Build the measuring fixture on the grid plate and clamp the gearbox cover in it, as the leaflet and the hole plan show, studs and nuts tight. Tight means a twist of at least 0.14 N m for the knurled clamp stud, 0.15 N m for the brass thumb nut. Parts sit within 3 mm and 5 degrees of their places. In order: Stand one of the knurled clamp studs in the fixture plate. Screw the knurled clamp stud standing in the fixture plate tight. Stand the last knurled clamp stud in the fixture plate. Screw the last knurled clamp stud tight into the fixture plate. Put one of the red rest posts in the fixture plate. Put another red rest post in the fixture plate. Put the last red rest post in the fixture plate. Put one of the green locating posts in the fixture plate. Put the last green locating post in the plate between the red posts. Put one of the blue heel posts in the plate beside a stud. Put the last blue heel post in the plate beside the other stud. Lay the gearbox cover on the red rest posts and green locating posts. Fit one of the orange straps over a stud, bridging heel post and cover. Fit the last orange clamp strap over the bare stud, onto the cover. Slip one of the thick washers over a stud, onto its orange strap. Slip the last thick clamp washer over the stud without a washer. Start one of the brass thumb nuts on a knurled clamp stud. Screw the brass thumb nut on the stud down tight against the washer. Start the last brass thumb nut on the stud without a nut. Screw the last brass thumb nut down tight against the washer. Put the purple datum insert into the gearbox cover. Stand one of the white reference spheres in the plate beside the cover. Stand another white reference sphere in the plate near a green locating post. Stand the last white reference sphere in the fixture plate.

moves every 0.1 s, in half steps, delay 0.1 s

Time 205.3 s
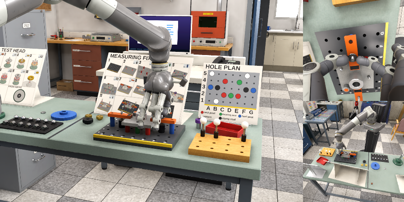C515 R509594547504600499453501412016t500477658i530600673m500517660r470600673e421479525

Rt500501500m500499500
Rt500499500m500501500
Rt500497500m500503500
Rt500495500m500505500
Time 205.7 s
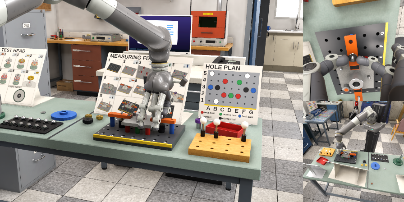C515 R509594547504600499453501412017t500477658i530600673m500517660r470600673e421479525

Rt500493500i500505498m500508500r500505498
Rt500496500i500513493m500507500r500513493
Ri500515491m500505500r500515491
Ri500516489r500516489
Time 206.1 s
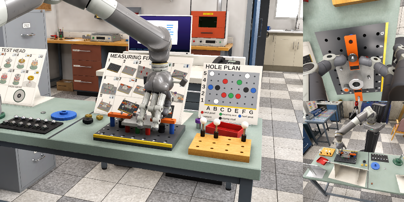C515 R510594547504600499453501412030t500471658i530608669m500525660r470608669e421479525

Ri500513490r500513490
Rr500509493
Ri500505496r500505496
R500496500
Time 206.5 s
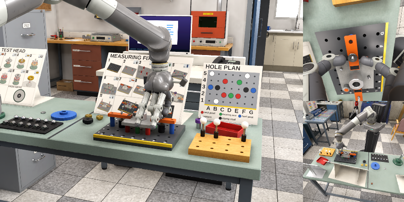C515 R510594547504600499453501412032t500471658i530623659m500526660r470623658e421479525

R500486500i500501499r500501499
R497474503
R487462507500498500500
R466464519500492500500i500503497
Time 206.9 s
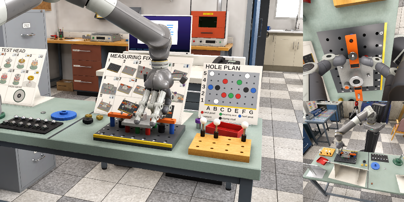C515 R509590547505600499453501412032t500471658i530622659m500526660r470623658e419476524

R432478539499478501500
R405494557499462501500
R394502562499448501500
R394500562499440501500
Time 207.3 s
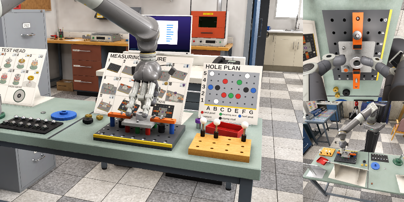C515 R493586557504600500473501404032t500471658i530622659m500526660r470623659e407468525

R397500560499436501500
R395500558499436501500
R391500557500436503500
R391498557500436503500
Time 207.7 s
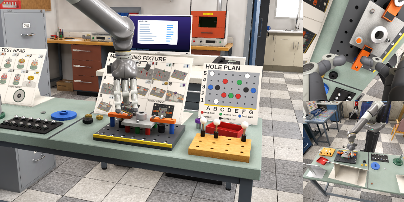C515 R470586570504600501522500402032t500471658i530622659m500526660r470623659e396461524

R392498555499436501500
R394500559499436501500
R392502561499436501500
R392502558499436501500
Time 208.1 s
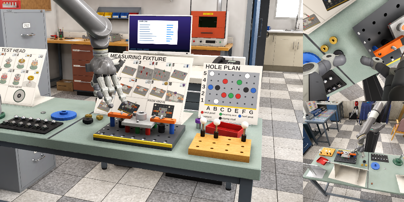C515 R446586583502600502566500425032t500471658i530622659m500526660r470623659e388459524

R394500557499436501500
R394500557499436501500
R392498558499438501500
R389498561499438501500
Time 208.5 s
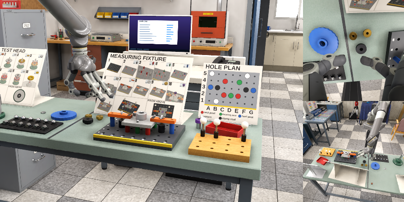C515 R422586596501600501594499466032t500471658i530622659m500526660r470623659e381460525

R388498562500436500500
R391500559500436500500
R394502559500436500500
R397512557500440500500
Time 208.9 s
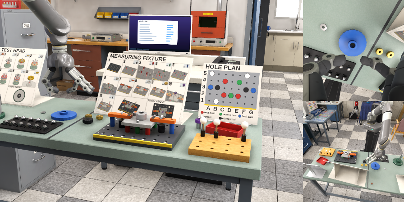C515 R397586610501600501599499515032t500471658i530622659m500526660r470623659e374465529

R400532554500448500500
R414550546500462500500
R445568530500478500500
R476568515501492501500
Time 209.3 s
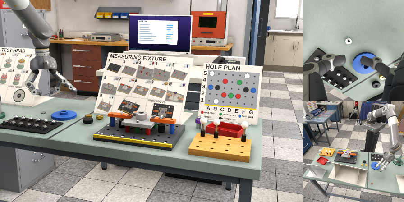C515 R377594621502600500588498548032t500471658i530622659m500526660r470623659e369478535

R494552503
R501530499
R503514497
hold
